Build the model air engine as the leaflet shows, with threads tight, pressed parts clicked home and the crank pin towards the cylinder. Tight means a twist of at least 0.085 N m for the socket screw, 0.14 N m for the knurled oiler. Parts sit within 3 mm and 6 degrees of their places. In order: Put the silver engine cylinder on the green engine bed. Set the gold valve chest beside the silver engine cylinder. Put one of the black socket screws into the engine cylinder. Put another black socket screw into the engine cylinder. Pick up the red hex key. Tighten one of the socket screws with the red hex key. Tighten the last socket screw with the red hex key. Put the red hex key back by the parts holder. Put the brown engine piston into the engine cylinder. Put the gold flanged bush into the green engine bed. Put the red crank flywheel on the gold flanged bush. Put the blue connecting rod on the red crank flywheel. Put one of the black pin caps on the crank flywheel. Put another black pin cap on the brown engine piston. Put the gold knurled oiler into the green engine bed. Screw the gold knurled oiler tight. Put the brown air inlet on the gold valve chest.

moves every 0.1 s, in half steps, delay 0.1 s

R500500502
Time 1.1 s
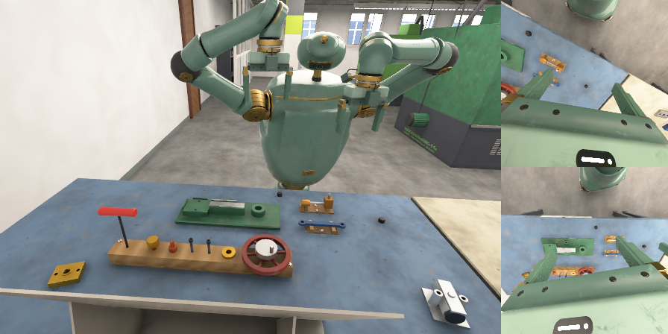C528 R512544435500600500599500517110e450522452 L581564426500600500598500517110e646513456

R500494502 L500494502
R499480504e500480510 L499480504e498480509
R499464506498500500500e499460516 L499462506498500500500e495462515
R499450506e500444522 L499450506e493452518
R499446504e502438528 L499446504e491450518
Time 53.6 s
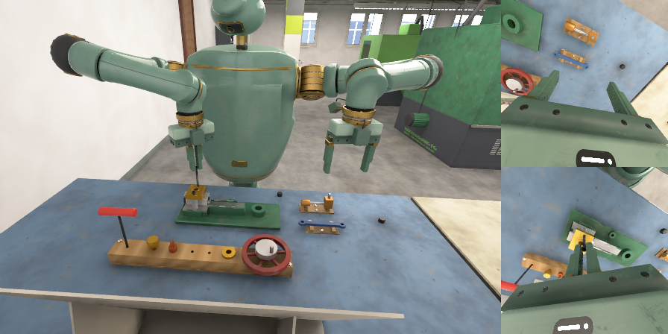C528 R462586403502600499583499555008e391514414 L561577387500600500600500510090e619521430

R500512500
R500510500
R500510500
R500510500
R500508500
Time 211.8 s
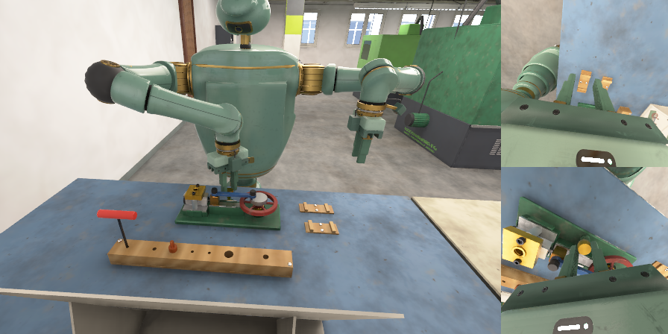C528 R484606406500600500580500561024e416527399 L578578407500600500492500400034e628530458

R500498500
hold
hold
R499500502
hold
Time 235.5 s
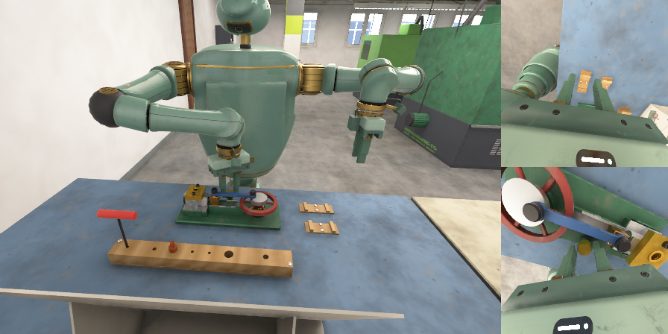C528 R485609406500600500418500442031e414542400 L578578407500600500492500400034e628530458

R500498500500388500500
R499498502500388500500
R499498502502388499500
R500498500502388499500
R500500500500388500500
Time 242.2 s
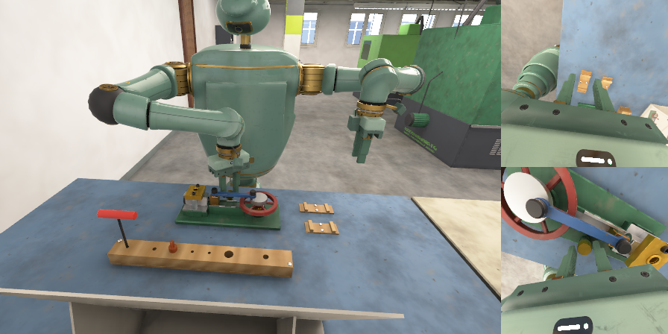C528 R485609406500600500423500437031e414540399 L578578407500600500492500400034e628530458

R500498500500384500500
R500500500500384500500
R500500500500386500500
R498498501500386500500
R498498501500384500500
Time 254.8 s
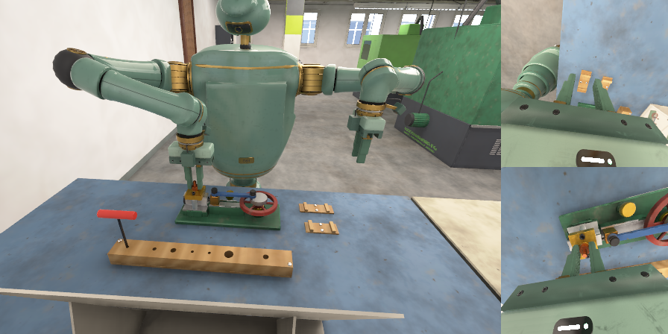C528 R461598398500600500600500492017e393521410 L577578408500600500492500400034e628531458

hold
hold
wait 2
R500498500500500500516
hold
hold
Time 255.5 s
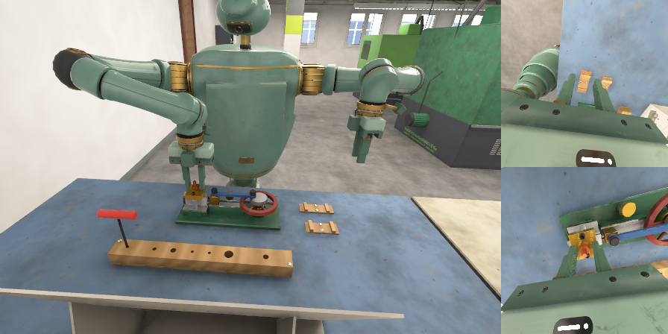C528 R461598398500600500600500492033e393521410 L578578407500600500492500400034e628531458

R501482502
R501458502
R489444499
R472444496
R442454493
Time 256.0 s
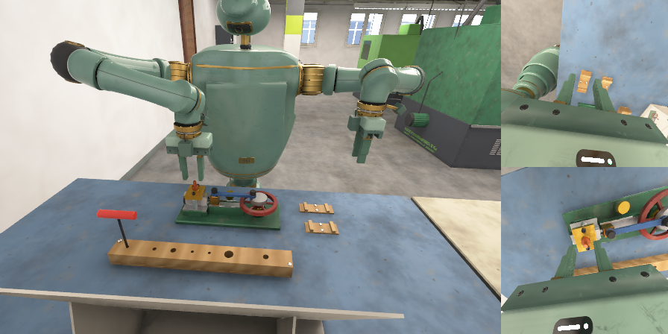C528 R460589398500600500600500492033e392518412 L578579407500600500492500400034e628531458

R415464493
R396470492
R390470492
R404474492
R427482493
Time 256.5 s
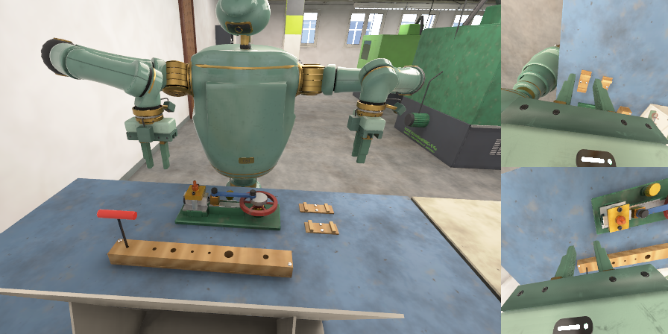C528 R436580395501600500600499492033e374516429 L577578407500600500492500400034e628531458

R455490496501500502500
R481496499
hold
hold
hold
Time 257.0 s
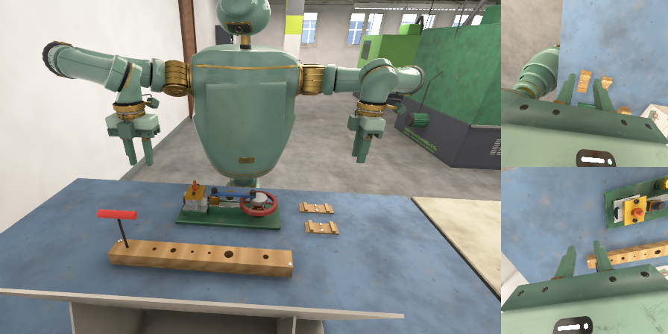C528 R428578395500600500600500492033e369518436 L578578407500600500492500400034e628531458

R498500501
hold
hold
hold
hold
hold
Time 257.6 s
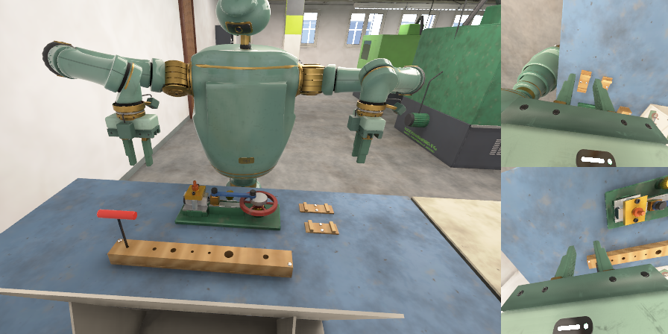C528 R428578394500600500600500492033e369518436 L578578407500600500492500400034e628531458

hold
hold
hold
hold
hold
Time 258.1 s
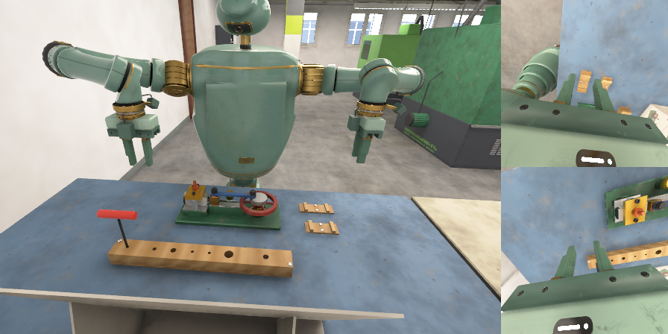C528 R428578394500600500600500492033e369518436 L578578407500600500492500400034e628531458

done
